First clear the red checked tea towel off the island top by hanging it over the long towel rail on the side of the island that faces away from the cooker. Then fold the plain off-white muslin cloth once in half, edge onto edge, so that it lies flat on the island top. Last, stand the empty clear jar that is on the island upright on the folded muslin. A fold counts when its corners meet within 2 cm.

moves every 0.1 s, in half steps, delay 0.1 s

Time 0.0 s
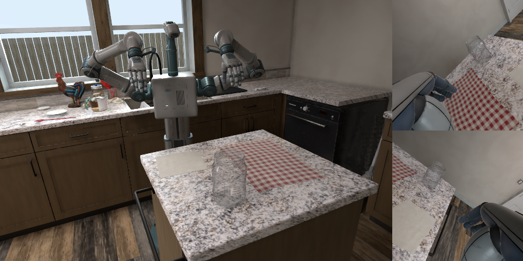C520 R442550518500600500526500403093t515490622i521603619m504605623r487605619l472601598e362531582 L537553533500600501474499597093t515510622i521397619m504395623r487394619l472398598e585547612

hold
R500506500 L500506500
R500520500e500518500 L500520500e500518500
R500534500e500534500 L500534500e500534500
R500538500e500540500 L500538500e498540499
R501530498e503534499 L501530498e498532499
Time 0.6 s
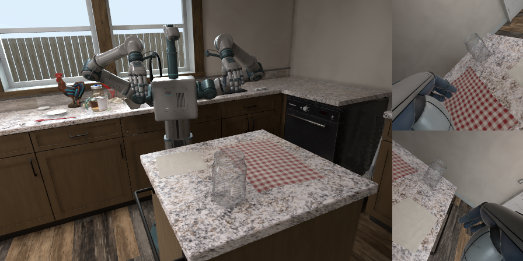C520 R442556518500600500526500403093t515490622i521603619m504605623r487605619l472601598e362535582 L537559533500600501474499597093t515510622i521397619m504395623r487394619l472398598e585551612

R500516500e503520499 L500516500e498518499
hold
hold
L500502500
hold
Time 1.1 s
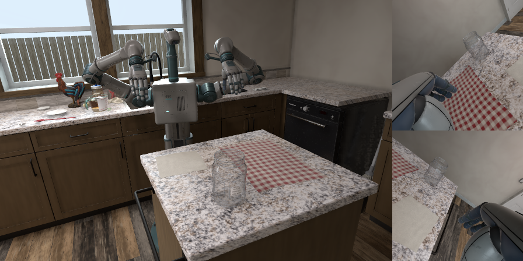C520 R442558518500600500526500403093t515490622i521603619m504605623r487605619l472601598e362540582 L537562533500600501474499597093t515510622i521397619m504395623r487394619l472398598e585556612

hold
L505506496
L520524484499498502500
L542556470
L564586458499498502500
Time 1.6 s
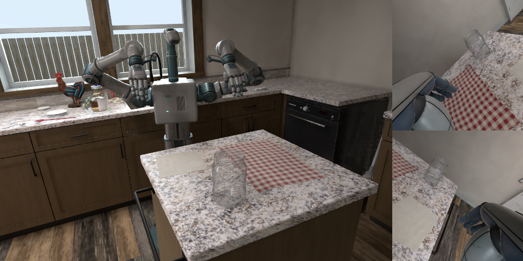C520 R442558518500600500526500403093t515490622i521603619m504605623r487605619l472601598e362540582 L540566531499600500474500596093t515510622i521397619m504395623r487394619l472398598e585558612

L575608456499498502500
L574616465497498501500
L561608476497500498500
L539578488496502495500
L521544494
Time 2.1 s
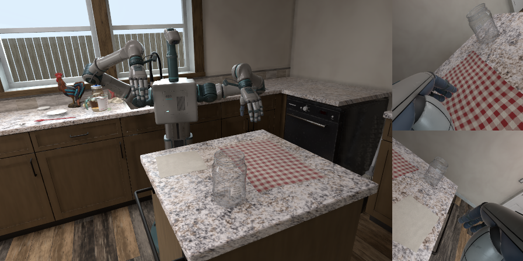C520 R442558518500600500526500403093t515490622i521603619m504605623r487605619l472601598e362540582 L558594522500600499473500596093t515510622i521397619m504395623r487394619l472398598e589574619

hold
L500502500
hold
hold
R482506502500498500500t500509500i500492503m500491500r500491500l500493503 L500506500t500491500i500508503m500509500r500510500l500507503
R458512506500496500500t500512500i500489503m500488500r500488500l500492504 L500514500t500488500i500511503m500512500r500512500l500508504
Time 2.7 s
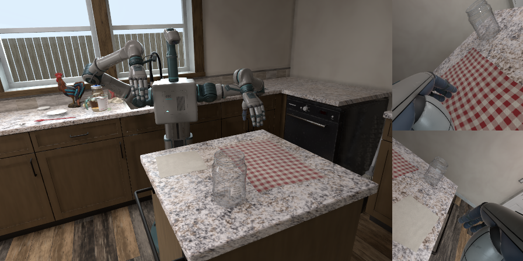C520 R442559518500600500526500403093t515490622i521603619m504605623r487605619l472601598e362540582 L559597522501600498474502596093t515510622i521397619m504395623r487394619l472398598e590577621

R433518511500494500500t500511500i500489503m500488500r500489500 L500520500t500489500i500511503m500512500r500511500
R415522513500494500500t500511500i500489502m500488500r500490499l500497502 L497524501t500492500i500505501m500504500l500504502
R405524514500492500500t500512500i500490501m500488500r500489500l501495502 L499530502t500492500i500504501m500502500r500505500l500505502
R402526514502492501500t500510500m500488500r500489500l501494503 L500536500t500497500i500503501m500505500l500499500
R401528516502492501500t500507500i500495500m500495500r500495500l501492503 L501540498t500498500i500504501m500505500r500504500l500501500
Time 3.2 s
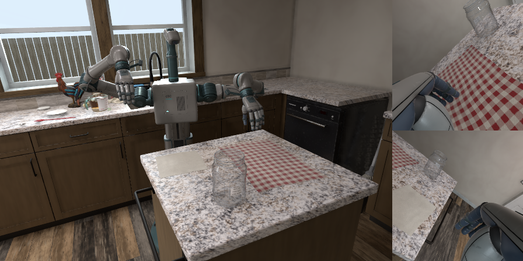C520 R423563521501600499531499405065t515507622i521587623m504587623r488588619l472593603e350554590 L559603522501600498474502596073t515495622i521408622m504407623r488408620l472408603e590579623

R399526515502492501500t500505500i500495500m500495500r500495500l500492502 L501540498t500492500i500506501m500503500l500502501
R398528516502492501500t500501500i500499500m500499500r500496500l500493502 L500540500t500499500i500501500m500501500l500501501
R401526516502492501500t500503499i500494500m500495499 L500536500t500493500i500504501m500503500l500502501
R405526514502492501500t500499500i500498500m500499500l500501500 L500532500t500504500i500498500m500501500
R413524512502492501500t500501500i500499500l500499500 L500526500
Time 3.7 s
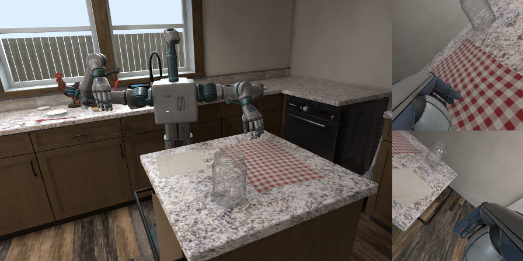C520 R396571524501600500538499408050t515515622i521581623m504579623r488579620l472582606e342576601 L559614522501600498474502596062t515490622i521414623m504412623r488412620l472409604e590582625

R433518511502494501500t501511499i500494500m500497500 L500520500m500499500
R455510506501496503500t500502500i500499500m500501500 L502514501
R479504503i500501500m500501500 L503506499
R494502501i500503500l500499500
R500500500
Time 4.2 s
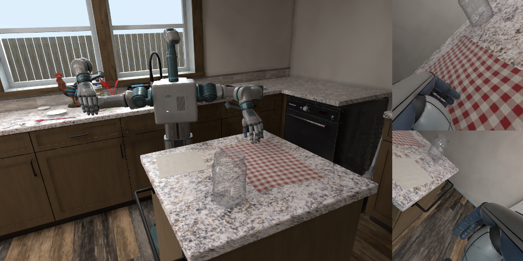C520 R380575526500600500543500410043t515519622i521577623m504578623r488579620l472581606e342585605 L559618522501600498474502596066t515493622i521412623m504412623r488412620l472410604e590583626

Rt500499500l501498501
R504500501t500494500i500506500m500505500r500506500l500504499 L502498501t500494500i500504500m500505500r500504500l500504501
R523504498500498500500t500490500i500510500m500509500r500510500l500508498 L509486504
R547506498500496500500l499509498 L519470508m500505500r500504500
R573508495500494500500m500505500l500506498 L532450514i500503500r500504500l501500500
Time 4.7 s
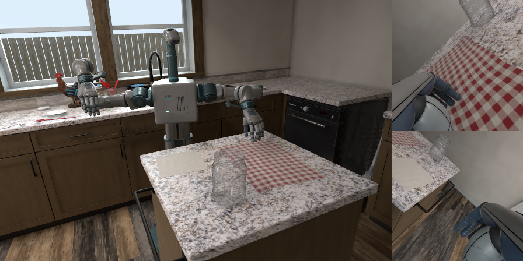C520 R383575526500600500544500410060t515510622i521586623m504585623r488586620l472585606e342585605 L561616522501600498474502596057t515488622i521416623m504416623r488415620l472414605e590583626

R590512495500494500500l500503499 L544436520l500499500
R601514495498492499500 L555430522i499500500l500500501e498518513
R608514497498492499500 L563432525t500496499i500504500m500503499l500503501
R609514495499492497500 L572442529t500499500i500501500m500501500
R610514494499492497500 L579456529502500501500t500495499i500503500m500502500
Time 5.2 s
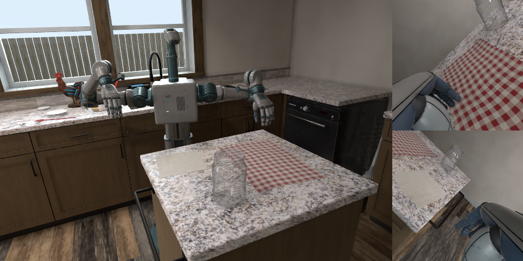C520 R409579526499600500550500413066t515507622i521588623m504588623r488589620l472589604e342576600 L575599528501600498474502596051t515485622i521419623m504419623r488418620l472415606e589587629

R610514494498492499500 L586466530t500502500i500499500m500499500
R611514495498490499500e528436451 L590476531
R611516495499490497500e534440446 L592482532503500499500
R610516494499492497500 L590484531
R608514492498492499500 L584486529
